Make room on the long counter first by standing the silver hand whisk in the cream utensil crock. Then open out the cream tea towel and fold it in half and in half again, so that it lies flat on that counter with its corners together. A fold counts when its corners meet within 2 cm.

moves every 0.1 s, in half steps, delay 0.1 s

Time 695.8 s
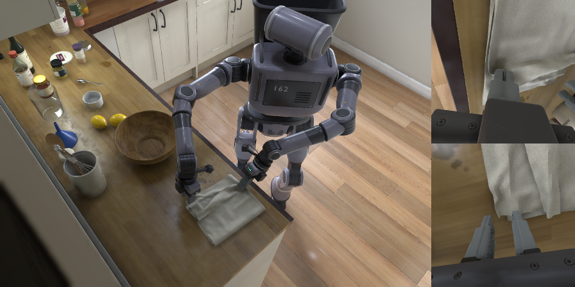C551 R485787412499600494559496420029e479725487 L535792428452585477431447451003e628729463

R540494452486500503500
R534494458487500501500
R527496465489500502503
R519498474
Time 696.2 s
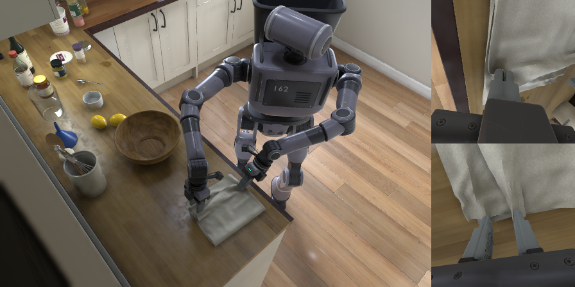C551 R493785401497599485560489420036e487725481 L535792428452585477431447451003e628729463

R512498484496500502500
hold
R501498498
hold
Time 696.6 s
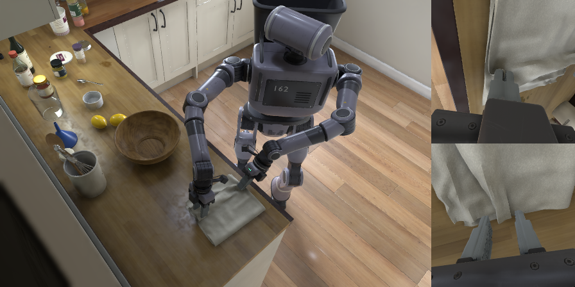C551 R496785398496598482560488421036e489725479 L535792428452585477431447451003e628729463

hold
R500504500
R500510500
R500520500
R500526500498500499500
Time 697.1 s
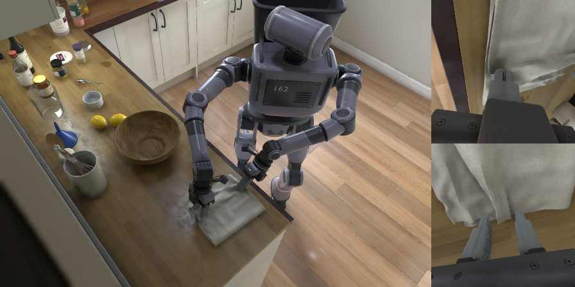C551 R496786398496598482560488421036e489726479 L535792428452585477431447451003e628729463

R500530500
R498530499
R501522498
R501514498
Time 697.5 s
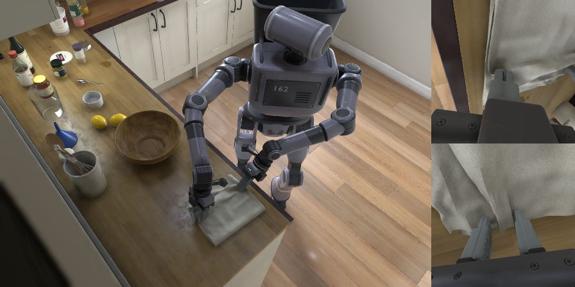C551 R495793398496598481560487421036e489729479 L535792428452585477431447451003e628729463

R500506500
hold
hold
hold
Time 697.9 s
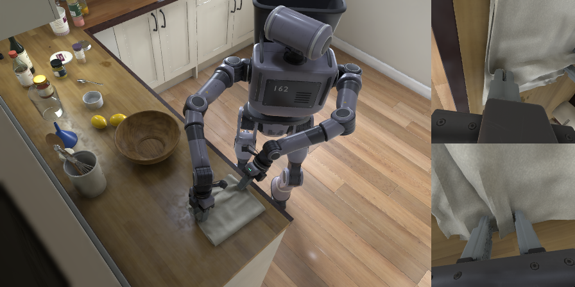C551 R496794398496598481560487421036e489730479 L535792428452585477431447451003e628729463

R500500500500500500491
hold
hold
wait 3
R500500500500500500491
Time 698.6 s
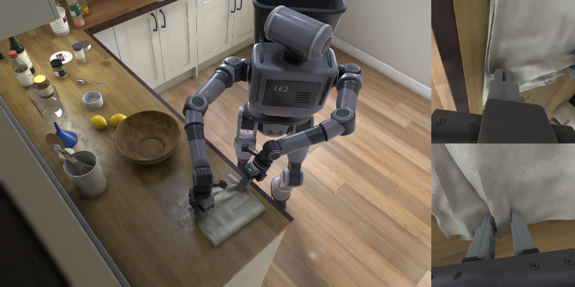C551 R496794398496598481560487421027e489730479 L535792428452585477431447451003e628729463

R499500502
R498500503500500500491
R498500503
R498500503500500500495
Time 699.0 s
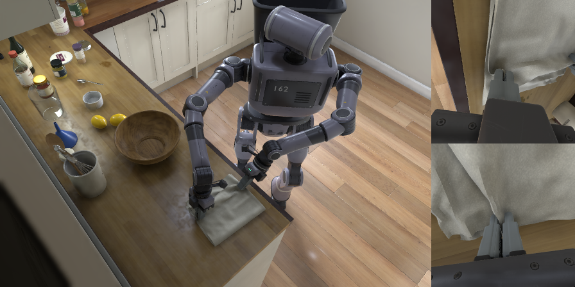C551 R495794398496598481560487421008e488730480 L535792428452585477431447451003e628729463

hold
R498500503
hold
R499500502
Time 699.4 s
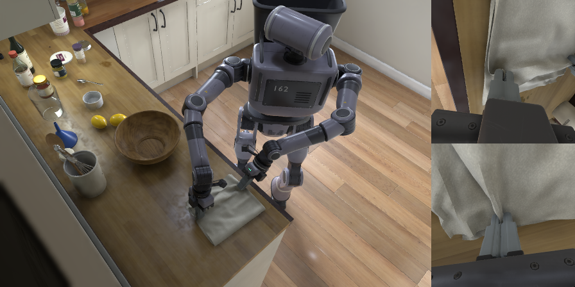C551 R495794399496598481560487421004e487729480 L535792428452585477431447451003e628729463

hold
hold
R498500499
hold
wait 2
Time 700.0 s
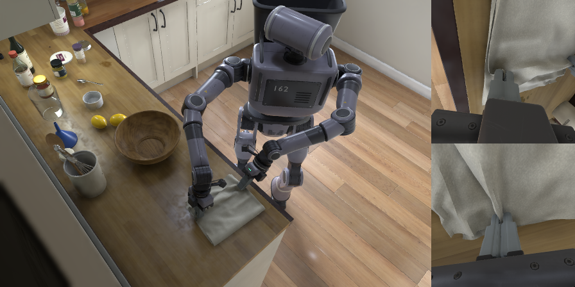C551 R495794399496598481560487421004e487729480 L535792428452585477431447451003e628729463

R498490506503500499500 L498492503499502502500
R494478513507500500500 L493484507500502504500
R485470524511500498500e493480507 L486476515499502509500
R479472534512500496500e483476515 L480476520500502512500
R470484543511500493500e470488521 L476486527501504510500
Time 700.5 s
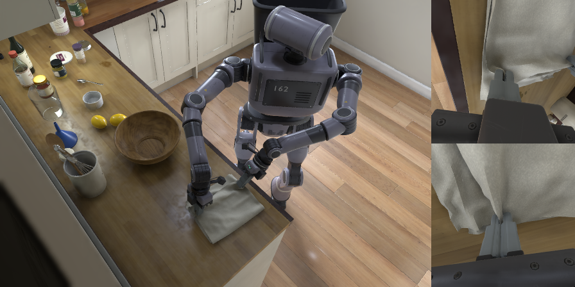C551 R494790401497599486560490420004e486727481 L533789430448583478432445452003e629728463

R467498548511500493500e465494530 L475496532501504510500
R468504546509500494500e464500527 L477502528502504508500
R474502538508500495500 L482502522502504508500
R481502526505500496500 L488502516501504506500
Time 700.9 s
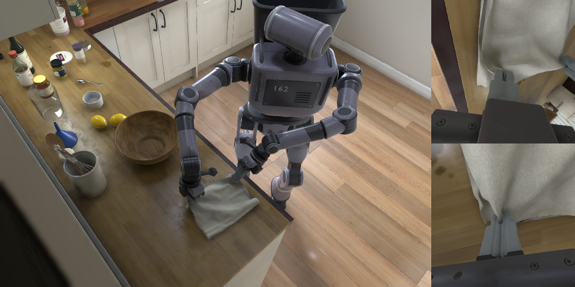C551 R486788412502600493560494420004e478725488 L528788436441578480435440453003e628728463

R490502515504500498500 L492500509
R496500507 L497500505
R498500503 L499500502499500502500
hold
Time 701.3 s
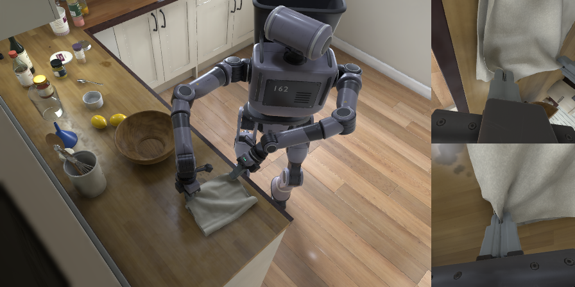C551 R484788415503600496560495420004e477725489 L526788438440577481436439454003e628728463

L501500498500500500500
hold
hold
R501506498502500501500 L497506505
